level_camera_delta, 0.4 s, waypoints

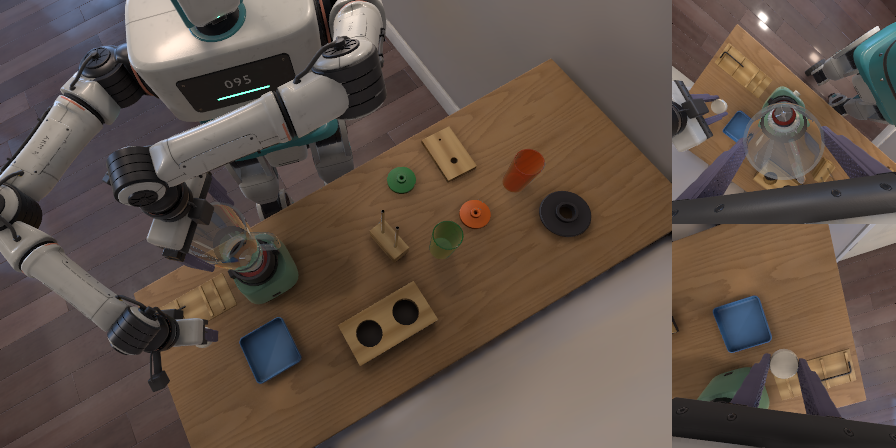R -403 899 38, 0 100 0, -100 0 -7, 44. L -304 697 217, 0 100 0, 21 0 98, 118. Base. Camera 1067, -11 95 31, 99 11 0

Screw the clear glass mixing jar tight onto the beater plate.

R500499501500500500490 L494511501499501500490 B500500500
